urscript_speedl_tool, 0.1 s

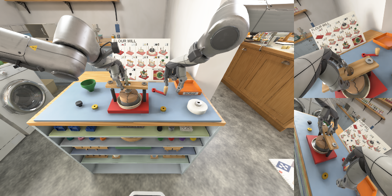R 107 227 357, 0 100 0, -56 0 83, 27, tips 14 20 134, 16 81 136, 7 47 80, -11 43 71. L -110 236 395, 26 97 0, 0 0 -100, 43, tips 14 -21 134, 25 -80 136, 7 -80 135, -11 -47 60. Camera 381, 0 63 77, 100 0 0

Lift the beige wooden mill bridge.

speedl(in_tool([0.000, 0.000, 0.000, 0.00, 0.00, 0.00]), a=5) # right
rq_move(186) # right
set_thumb([0.000, 0.000, 0.000]) # right
set_index([0.000, 0.000, 0.000]) # right
set_middle([0.000, 0.000, 0.000]) # right
set_ring([0.000, 0.000, 0.000]) # right
speedl(in_tool([0.006, -0.001, -0.022, 0.00, 0.00, 0.00]), a=5) # left
rq_move(185) # left
set_thumb([0.000, 0.000, 0.000]) # left
set_index([0.000, 0.000, 0.000]) # left
set_middle([0.000, 0.000, 0.000]) # left
set_ring([0.000, 0.000, 0.000]) # left
